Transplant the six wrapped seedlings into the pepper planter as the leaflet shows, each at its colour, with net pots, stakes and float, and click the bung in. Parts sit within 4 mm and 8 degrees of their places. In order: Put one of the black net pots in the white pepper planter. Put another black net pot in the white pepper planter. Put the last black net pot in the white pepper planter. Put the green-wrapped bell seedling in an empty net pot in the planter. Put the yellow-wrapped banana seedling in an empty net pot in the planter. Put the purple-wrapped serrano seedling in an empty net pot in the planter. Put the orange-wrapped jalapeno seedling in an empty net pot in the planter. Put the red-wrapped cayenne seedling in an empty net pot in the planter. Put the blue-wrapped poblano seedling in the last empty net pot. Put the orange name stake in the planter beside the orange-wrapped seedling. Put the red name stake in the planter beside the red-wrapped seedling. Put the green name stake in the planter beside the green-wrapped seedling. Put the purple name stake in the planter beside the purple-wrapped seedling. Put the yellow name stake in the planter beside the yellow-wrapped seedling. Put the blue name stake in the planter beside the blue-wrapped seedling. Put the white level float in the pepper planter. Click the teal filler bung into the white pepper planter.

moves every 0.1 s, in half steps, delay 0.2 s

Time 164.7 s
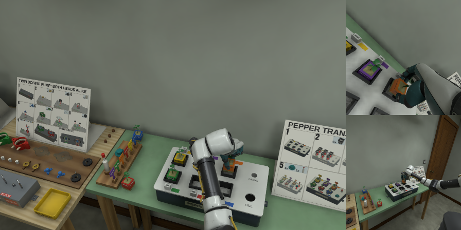C539 R543715441516598494534500594034t515522624i524571625m507571625r490542556l478541551e520685343

R499514497
R498508496t501508498i500496499m500496498r500501500
R499504497t500503500i500499500m500499500
Rt500499500i500501500m500501500r500499500
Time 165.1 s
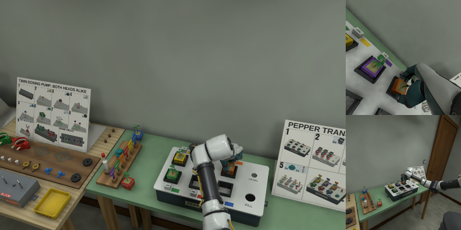C539 R543720441516598494534500594034t515522624i524571625m507571625r490542556l478541551e519687342

Rt500497500i500503500m500503500r500499500
Rt500496500i500506500m500505500
Rt500491500i500511500m500509500r500500503l500499501
Rt500493500i500511500r500499504l501498505
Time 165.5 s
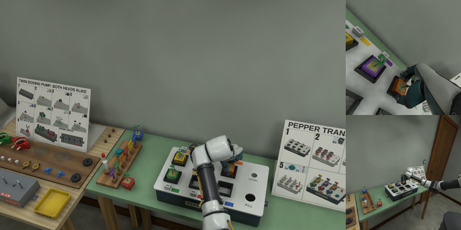C539 R543721441516598494534500594038t515519624i524572625m507573625r490542556l478541551e519688342

Rt500496500i500505500r500499507l500499504
Ri500499500l500499503
Ri500498500r500500504l500500502
hold
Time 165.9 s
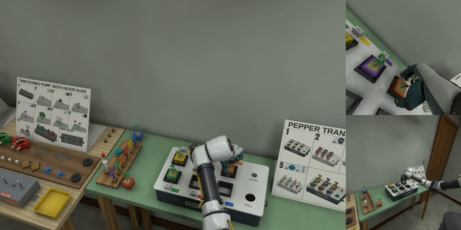C539 R543721441516598494534500594054t515512624i524582625m507581626r490540563l478540556e519688342

Rr500500502l501500502
hold
Rl500500502
Rl500500502
hold
R498484496
R498460496
R497432498
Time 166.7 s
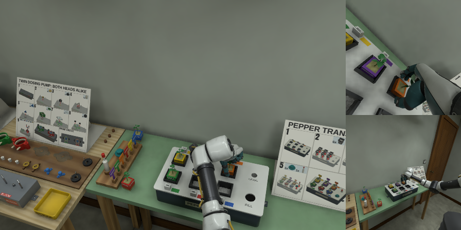C539 R543721441516598494534500594054t515512624i524581625m507581626r490540566l478539560e519687342

R491410499
R465414499501502503500
R426436499502504504500
R395466500502504504500
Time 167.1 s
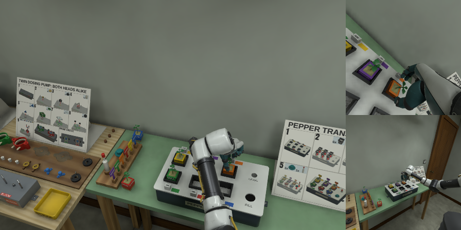C539 R542708441516599494534500594054t515512624i524581625m507581626r490540566l478539560e520684345

R377486501501504506500
R377492501501504506500
R375496501501504506500
R376496500502504504500
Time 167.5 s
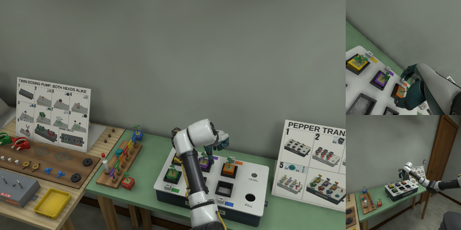C539 R526702441514599495536499593054t515512624i524581625m507581626r490540566l478539560e511688348

R379498499501504506500
R379498499501504506500
R377498501501504506500
R377500501502504504500
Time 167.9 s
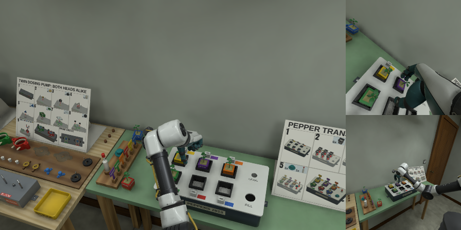C539 R502703442510599496539500592054t515512624i524581625m507581626r490540566l478539560e492693351

R376502500504504505500
R377508501503504507500
R380514500503504507500
R380524500501504506500
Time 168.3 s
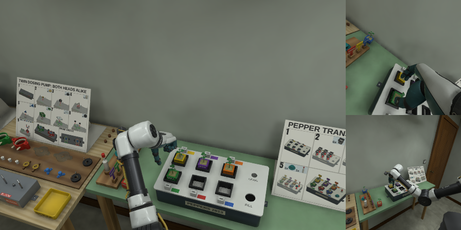C539 R475703443506600498542500591054t515512624i524581625m507581626r490540566l478539560e467693352

R383534500502504504500
R397544500502502504500
R417556498502502504500
R443558499502502504500
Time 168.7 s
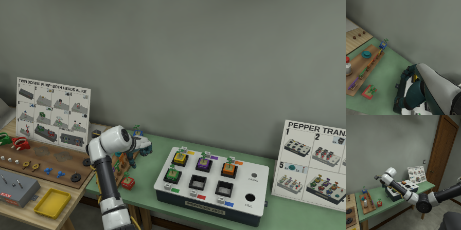C539 R453709443503600499544500590054t515512624i524581625m507581626r490540566l478539560e451692349

R468552498
R485536497
R495522497502500501500
R497508498
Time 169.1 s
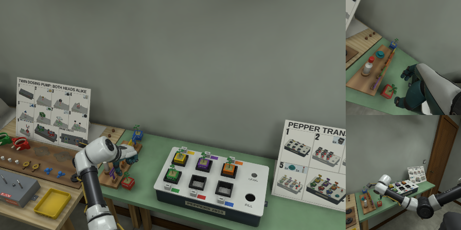C539 R443719444501600499545500589054t515512624i524581625m507581626r490540566l478539560e448692346

R499502497
hold
R499498497
hold
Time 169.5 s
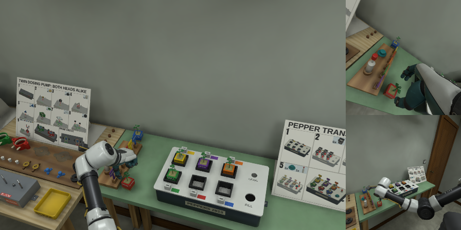C539 R442722444500600500545500589054t515512624i524581625m507581626r490540566l478539560e448693345

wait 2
R499508497
R501522498
R501544498500498500500
R498556499
R498556496
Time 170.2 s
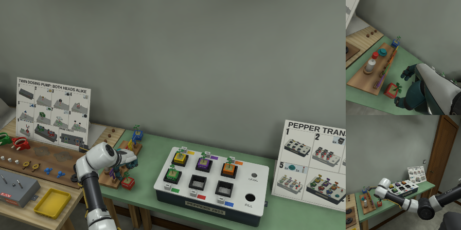C539 R442725444500600500545500589054t515512624i524581625m507581626r490540566l478539560e448694345

R499540497
R499526497
R499518497
R498510499
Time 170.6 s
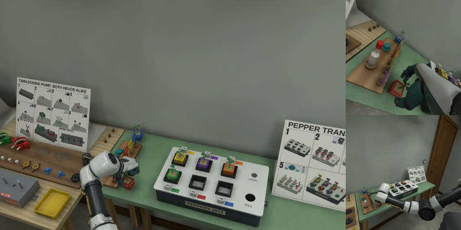C539 R443735444500600500545500589054t515512624i524581625m507581626r490540566l478539560e449695344

R498504499
hold
hold
Rt500506500i500494500m500494500
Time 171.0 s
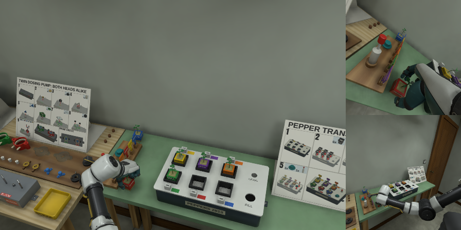C539 R443738444500600500545500589054t515512624i524581625m507581626r490540566l478539560e450696343

Rt500512500i500488500m500488500
Rt500512500i500488500m500488500
Rt500511500i500489500m500489500
R499498497t501500500i500499500m500499500
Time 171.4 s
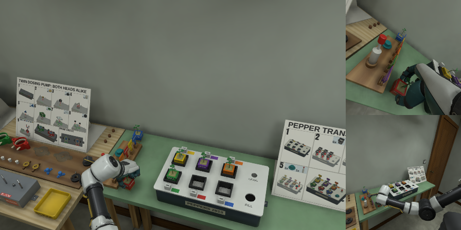C539 R443738444500600500545500589038t515520625i524573625m507573626r490540566l478539560e450696343

Rt501505498i499498499m499498498l501500499
Rt501510498i499497499m499497498r500500497l501500497
Rt501513497i499495499m499495498
Rt501512498r500500497l501500497
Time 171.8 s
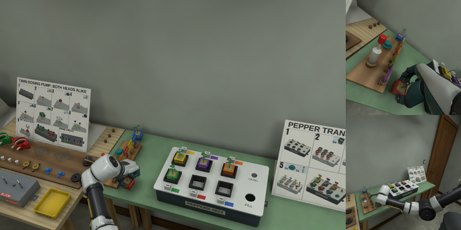C539 R443738444500600500545500589035t515521624i524570625m506571625r490540566l479539559e450696343

Rt501512498i499493499m500494499r500500497l501500498
R499496497l500500498
Rr500500497l500500498
hold
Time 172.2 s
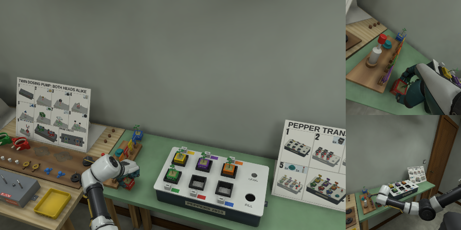C539 R443738444500600500545500589034t515522624i523570626m506570625r490540561l479539556e450696343

Rm500494498r500501497l500501498
R498488496
R498474496
R499452497r500501498l500501498
R501428498
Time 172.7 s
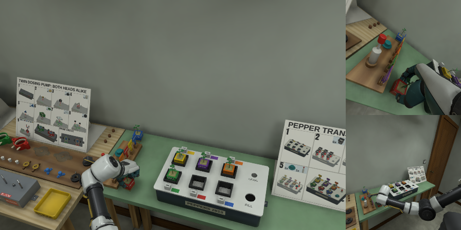C539 R443738444500600500545500589034t515521624i523570626m506570626r490541558l479540553e450696343

R507406497500498500500
R516390494t500513497r499501499
R530382491500498500500
R543382490500496500500
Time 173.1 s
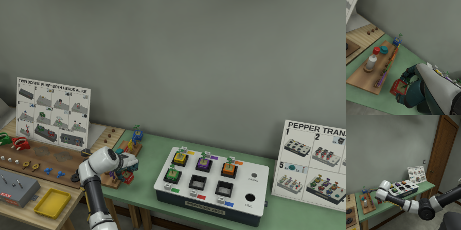C539 R443724443500600500544500590034t515521624i523570626m506570626r490542556l478541551e449694345

R560394485
R577406481500496500500
R593424475498496499500
R606444474498494499500
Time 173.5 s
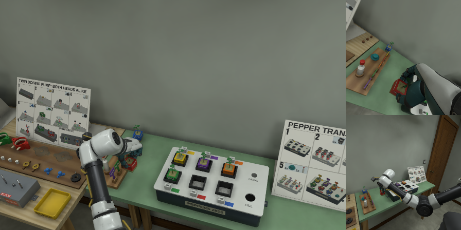C539 R451705442500600501542500591033t514522624i523570626m506570626r490542556l478541551e452692348

R614464472
R617480472500496500500
R618492470500496500500
R618500470500494500500
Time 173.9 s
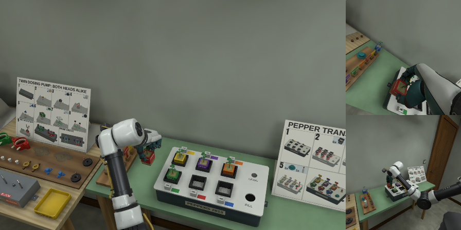C539 R473694437500600500540500592033t514522624i523570626m506570626r490542556l478541551e473694351

R617510472500494500500
R614520472
R603532474500496500500
R582544477500496500500
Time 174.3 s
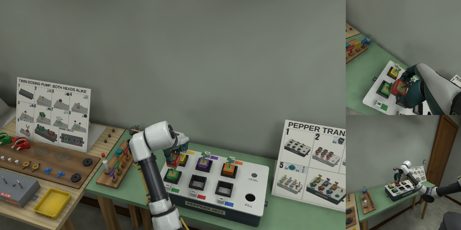C539 R496695432500600500536500593033t514522624i523570626m506570626r490542556l478541551e502695345

R556550484
R530546491500498500500t501512498r500501500
R512536496
R501524498
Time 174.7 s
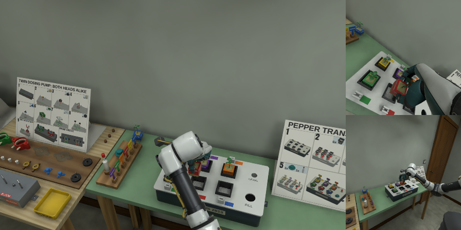C539 R512704428500600500534500594033t514522624i523570626m506570626r490542556l478541551e521692334

R498512499
hold
R498498499
hold
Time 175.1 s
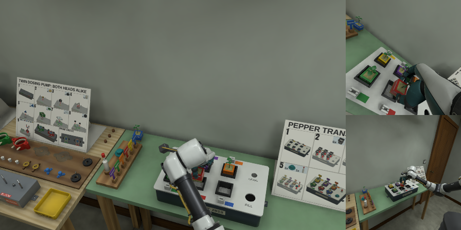C539 R513709428500600500534500594034t514521624i523570626m506570626r490543556l478541551e521693333

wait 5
R497496501
hold
hold
hold
hold
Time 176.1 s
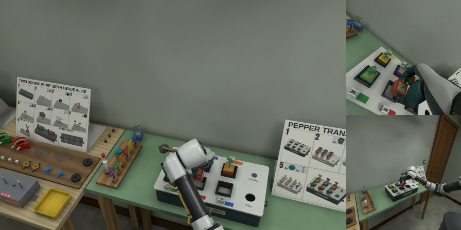C539 R512709428500600500534500594034t514521624i523570626m506570626r490543556l478541551e521693333

R498496496
hold
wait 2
R498510499
R497526498500502500500
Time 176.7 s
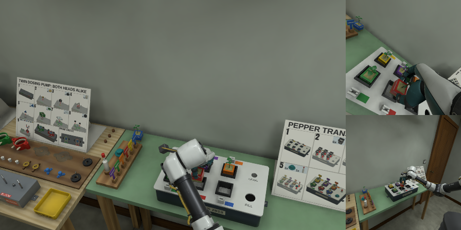C539 R512709428500600500534500594034t514521624i523570626m506570626r490543556l478541551e521693333

R497540498
R497542498
R498536499
R498528499
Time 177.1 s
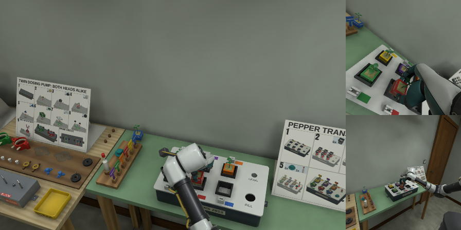C539 R512715428500600500534500594034t514521624i523570626m506570626r490543556l478541551e519695332

R498516499
R497510498t501509499i500495499m500496499
R498504499t500503500i500498500m500499500
R499500497t500499500i500501500m500501500
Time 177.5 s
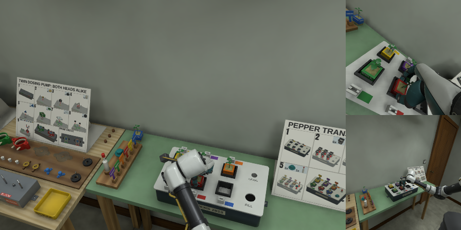C539 R512721428500600500534500594034t514521624i523570626m506570626r490543556l478541551e517697330

Rt500497500i500503500m500503500
Rt500495500i500506500m500505500
Rt501491500i500511500m500511500r500498503l500500503
Rt501494500i500508500m500508500r500497504l500499503
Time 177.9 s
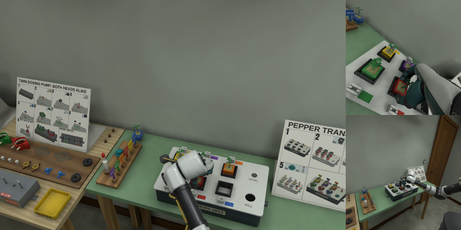C539 R512721428500600500534500594038t514519625i524572626m507572626r490543556l478541551e518697329

Rt501497500r500499505l501498506
Rr500500503
Rt500501500r500500502l500500503
Rr500500502l500500502
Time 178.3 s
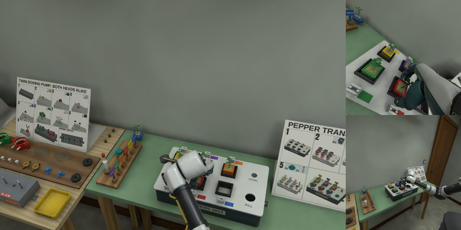C539 R512721428500600500535500594054t515512625i524581626m507581626r490541561l479539557e518697329

Rr500500502
Rr500500502
Rr500500502l501500501
Rr500500502
hold
R498484499r500499501
R498462499
R494436498502498501500
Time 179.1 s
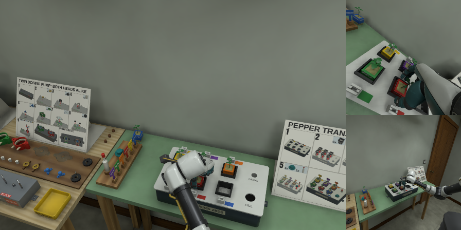C539 R512721428500600500535500594053t515513625i524581626m507581626r490541565l479539559e518697330

R488416500500492500500
R474416500501482498500t500503499i500499499m500498499
R451432501502470497500t500508499i500496499m500495499r500501498l500500499
R431456500502462497500t500502500i500499500m500498500r500501500l500499500
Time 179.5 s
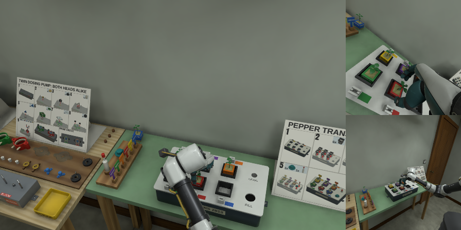C539 R511709428500600500532500595053t515513625i524581626m507581626r490540566l479539559e520693334

R420470502502460497500t500498500m500501500r500500501l500500501
R420480502502460497500m500502500
R421484503503460495500t500498500
R420488502503458495500
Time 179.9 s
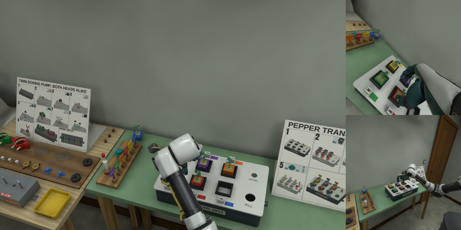C539 R501702429502600502511498599047t515516624i524579625m507578625r490540566l479539559e515694337

R420490502502458497500
R418492501502458497500
R421492501502460497500
R421494501503460495500
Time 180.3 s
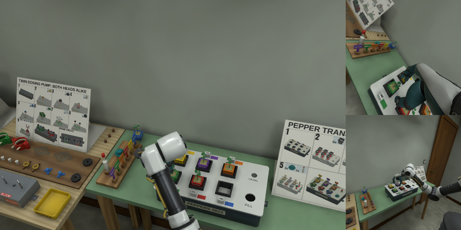C539 R486700430504600504484496599050t515514624i524580626m507579625r490540566l479539560e503698341

R420494502502458497500
R420498502502458497500
R422496502502460497500
R421498501502460497500
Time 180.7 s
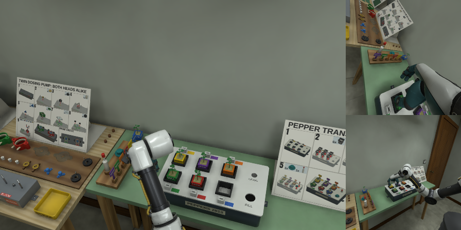C539 R470699430505600507457496590050t515514624i524580626m507579625r490540566l479539560e491699344

R421498501503460495500
R421500501503460495500
R423502500502460497500
R423502500502458497500
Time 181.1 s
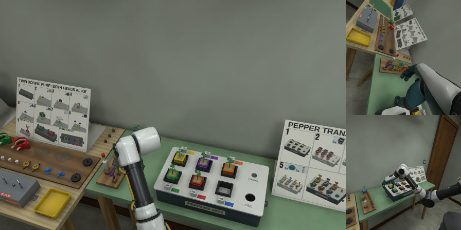C539 R455699431506599510434496575050t515514624i524580626m507579625r490540566l479539560e478698347

R423504500502458497500
R421508501502458497500
R421512501502460497500
R426518499502462497500
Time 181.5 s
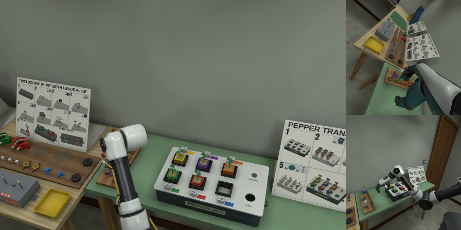C539 R439701432505599513414498552050t515514624i524580626m507579625r490540566l479539560e465695350

R436524499502466497500
R452526500504472498500
R469528499503480499500
R484520499503488499500
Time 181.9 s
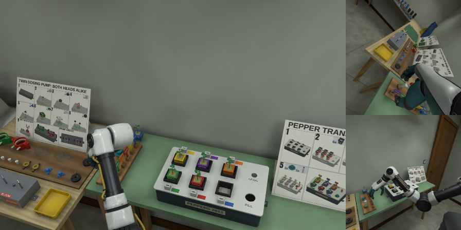C539 R426705433504599515404500529050t515514624i524580626m507579625r490540566l479539560e457691351

R494510498
hold
hold
hold
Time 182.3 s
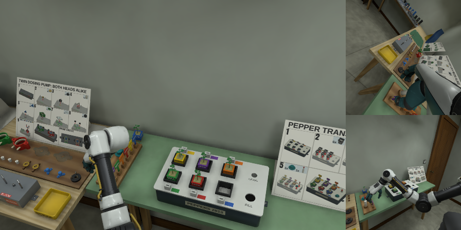C539 R423709433503598517402500522050t515514624i524580626m507579625r490540566l479539560e456691351

hold
hold
R501496496
hold
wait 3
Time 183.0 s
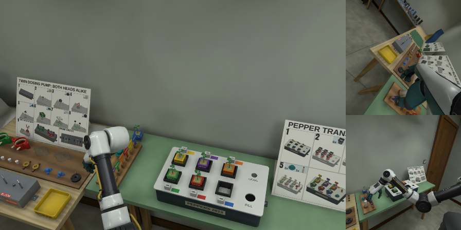C539 R423709433503598517402500522050t515514624i524580626m507579625r490540566l479539560e456692351

B504497500
B510493500
B517487500
B524482499
B531476499
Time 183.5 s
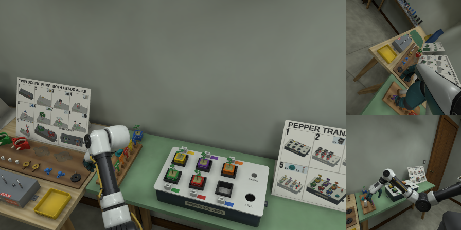C539 R424708435503598517402500522050t515514624i524580626m507579625r490540566l479539560e457692353

B536473499
B541469499
B545466499
B547465499
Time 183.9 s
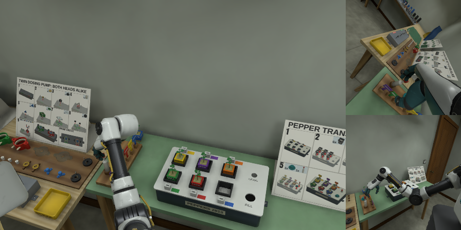C539 R430709451503598517403499522050t515514624i524580626m507579625r490540566l479539560e462692367

B549464498
B549464498
B547464499
B545466499
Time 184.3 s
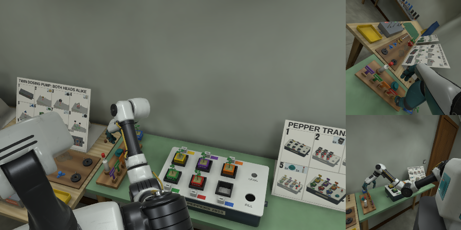C539 R438709474504598517403500523050t515514624i524580626m507579625r490540566l479539560e470692389

B542468499
B537472498
B532476499
B526481499
